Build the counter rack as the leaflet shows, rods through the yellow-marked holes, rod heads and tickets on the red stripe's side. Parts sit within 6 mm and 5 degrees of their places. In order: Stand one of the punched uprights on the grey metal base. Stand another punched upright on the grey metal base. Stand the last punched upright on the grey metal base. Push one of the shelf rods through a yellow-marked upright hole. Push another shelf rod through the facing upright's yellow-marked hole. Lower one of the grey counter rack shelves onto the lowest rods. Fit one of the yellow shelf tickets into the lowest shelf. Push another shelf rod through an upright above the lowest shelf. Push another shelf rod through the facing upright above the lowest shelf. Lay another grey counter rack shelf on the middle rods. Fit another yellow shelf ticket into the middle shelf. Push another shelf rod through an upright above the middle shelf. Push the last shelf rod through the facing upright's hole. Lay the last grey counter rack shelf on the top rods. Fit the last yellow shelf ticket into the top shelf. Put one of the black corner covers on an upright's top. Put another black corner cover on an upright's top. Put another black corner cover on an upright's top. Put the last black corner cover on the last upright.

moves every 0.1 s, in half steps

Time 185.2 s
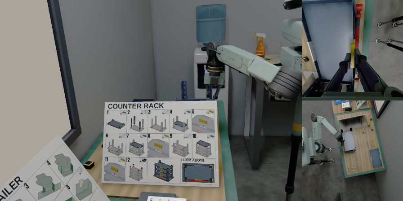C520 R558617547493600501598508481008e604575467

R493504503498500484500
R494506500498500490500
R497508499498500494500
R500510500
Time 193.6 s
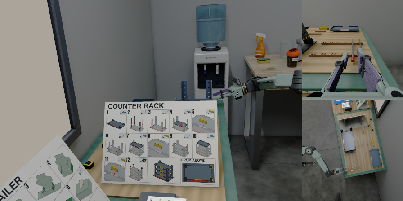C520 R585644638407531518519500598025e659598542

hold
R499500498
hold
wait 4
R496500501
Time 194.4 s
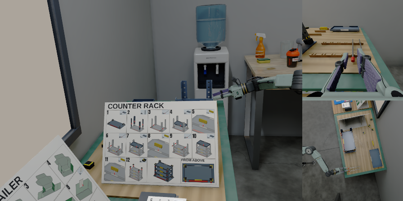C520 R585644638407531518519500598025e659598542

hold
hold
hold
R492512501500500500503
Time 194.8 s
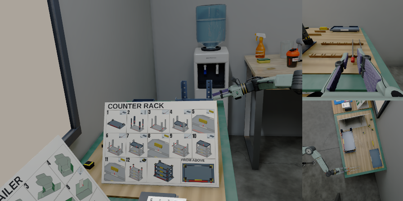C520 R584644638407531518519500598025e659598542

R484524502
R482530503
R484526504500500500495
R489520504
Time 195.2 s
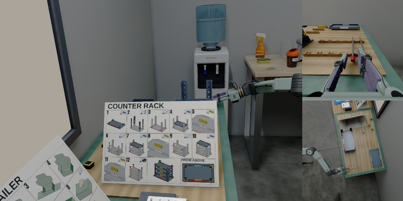C520 R580650639407531518519500598026e660602544

R491516504
R494510500
R496504501
R498502501
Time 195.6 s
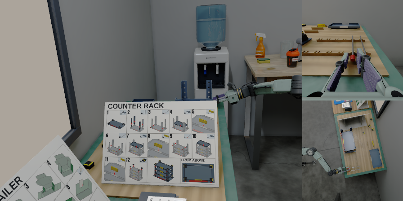C520 R579651639407531518519500598023e660604545

hold
R500500500500500500478
R499500498
hold
hold
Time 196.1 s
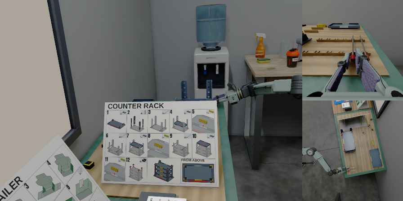C520 R579652639407531518519500598014e660605545

R500500500
hold
hold
hold
R506476493
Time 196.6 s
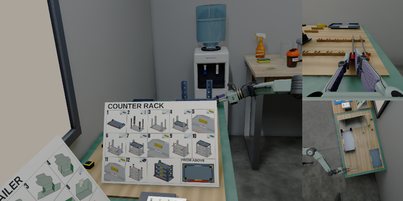C520 R579652639407531518519500598013e660605545

R516452485
R526440464
R538442444499500498500e487438434
R549444422e488430416
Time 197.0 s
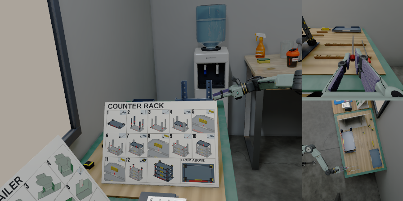C520 R585641632407531518519500598013e657595535

R556446409501498497500e492434406
R556450402e500438403
R556450402499498498500
R554452403497500497500
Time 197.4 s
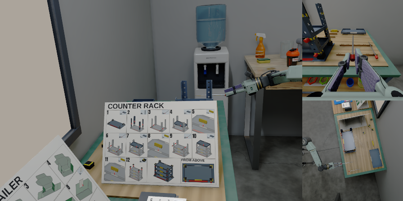C520 R596630614407532519519499598013e657581514

R551452402499502498500e516464395
R549454401e517486387
R549454396500502500500e521508380
R545452398e530502382
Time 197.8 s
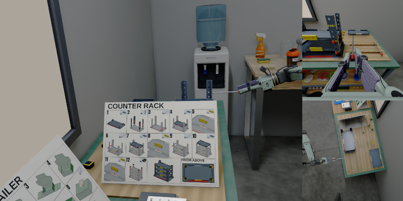C520 R608620592408533520521499598013e662577489

R538452401e538504390
R521458412499498503500e534518409
R502466430500496504500
R492476454501496504500
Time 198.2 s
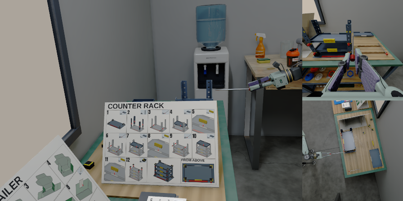C520 R614610571407532520521500598013e669578469

R492488475501496504500
R494496490
hold
hold
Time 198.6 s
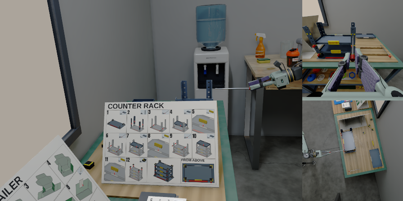C520 R613608567407531518519500598013e671578466

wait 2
R498498501
R494496502499498503500
R490494502
R490498502
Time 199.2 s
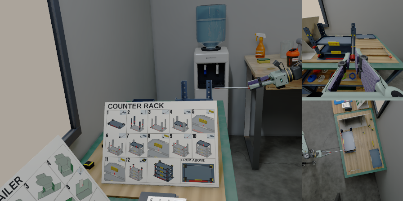C520 R612607568406530517518500598013e671578467

R490500502
R490500502
R490500502
R488500503
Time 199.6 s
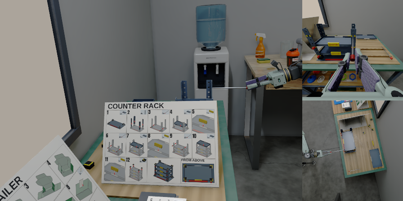C520 R609607568406530517518500598013e670578468

R488500503
R490500502
R492500501
hold
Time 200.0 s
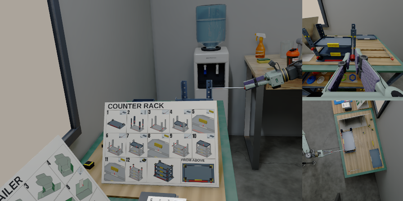C520 R607607568406530517518500598013e670579468

R498498501
hold
hold
R466500507e494502511
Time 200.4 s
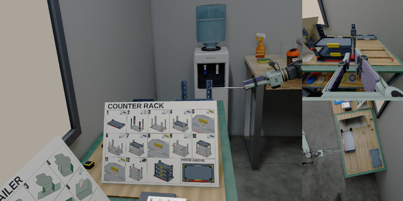C520 R607607568406530517518500598013e670579468

R432500512e489504520
R413502515e484510524
R412500516501500502500e481516527
R413498515e481514529
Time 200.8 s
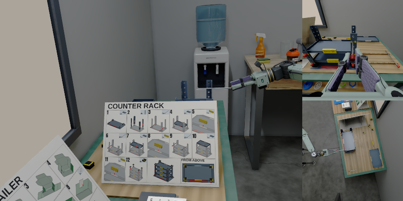C520 R592607571406530517518500598013e666581473

R420500515
R440500511
R462500507
R480500504
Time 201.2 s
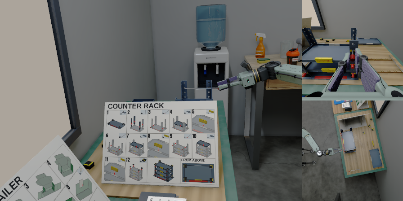C520 R577607574406530517518500598013e663584478

hold
hold
hold
R498498501
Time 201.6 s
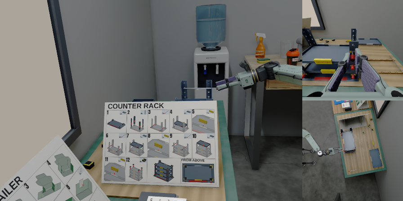C520 R575607574406529517518500598013e663584479

R494498502499500498500
R491498504
R488498503
R490498502
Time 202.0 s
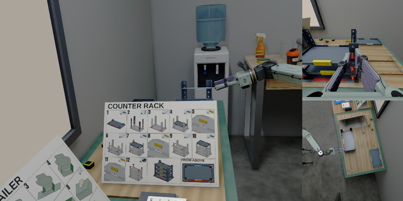C520 R573607575406530517518501598013e662584480

R490500502
R490500502
R487500501
R492500501
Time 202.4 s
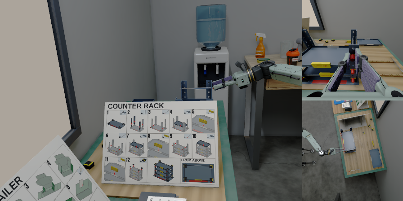C520 R571607575406530517518500598013e662584481

R496500501
hold
hold
hold
R500500500500500500514
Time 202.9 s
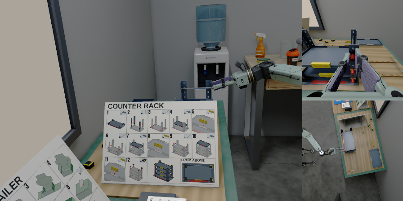C520 R571607575406530517518500598013e662584481

R500500500500500500509
hold
hold
R513498501e503494497
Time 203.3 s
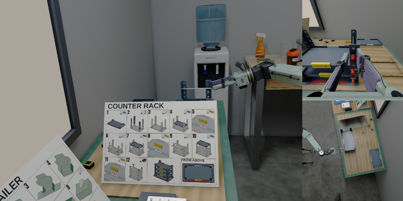C520 R571607575406530517518500598022e662584481

R535496501e507488491
R552500516502498499500e503490501
R556512538504498499500e492500523
R552526565502498499505e481506551
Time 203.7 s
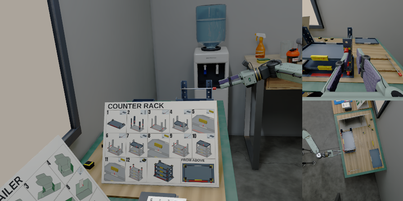C520 R582608581406530517517499599022e662583482

R544536588500496500500e473514582
R532540601499496503500e471522600
R524544607497498503500e476526611
R514548611494498502497e483528614
